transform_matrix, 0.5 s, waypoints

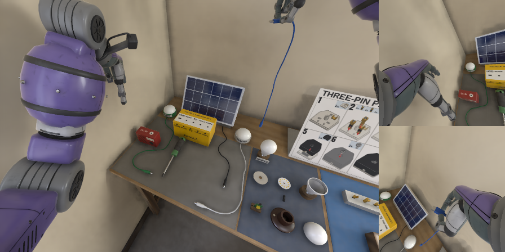R 542 -407 470, 1 5 -100, 96 -28 0, 5, tips 19 33 107, 19 59 109, 6 46 62, -10 43 56. L 579 60 319, 0 0 -100, -100 0 0, 72, tips 15 12 123, 15 -105 124, 6 -44 75, -10 -41 66. Base. Camera 135 -23 575, 66 -19 -72, -28 -96 0
right matrix: 0.277 0.961 0.011 0.542 0.960 -0.277 0.049 -0.407 0.050 -0.003 -0.999 0.470; gripper: 0.005; thumb: 0.019 0.033 0.107; index: 0.019 0.059 0.109; middle: 0.006 0.046 0.062; ring: -0.010 0.043 0.056
left matrix: 0.000 -1.000 0.000 0.579 -1.000 0.000 0.000 0.060 0.000 0.000 -1.000 0.319; gripper: 0.072; thumb: 0.015 0.012 0.123; index: 0.015 -0.105 0.124; middle: 0.006 -0.044 0.075; ring: -0.010 -0.041 0.066
base: 0.000 0.000 0.000

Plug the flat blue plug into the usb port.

right gripper: 0.000; thumb: 0.018 0.039 0.103; index: 0.020 0.050 0.104
left matrix: 0.000 -1.000 0.000 0.579 -1.000 0.000 0.000 0.060 0.000 0.000 -1.000 0.320; index: 0.015 -0.106 0.124; middle: 0.006 -0.043 0.075
